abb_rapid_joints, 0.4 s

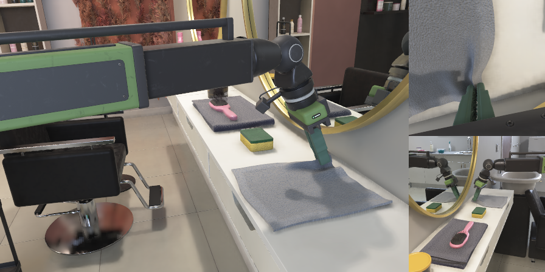R joints -14 181 -8 -69 21, 827 163 31, 38 -4 -92, 9 100 -1, 5. Torso joints 667. Camera 429 -452 358, 19 91 -36, 97 -22 -5
MoveAbsJ [-14.2,181.2,-8.0,-69.0,20.5], vmax, fine, tool0;
g_MoveTo 4.7;
Set_torso [667.4];

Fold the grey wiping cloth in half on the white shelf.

MoveAbsJ [-16.8,126.0,-20.1,-63.4,43.2], vmax, fine, tool0;
g_MoveTo 4.2;
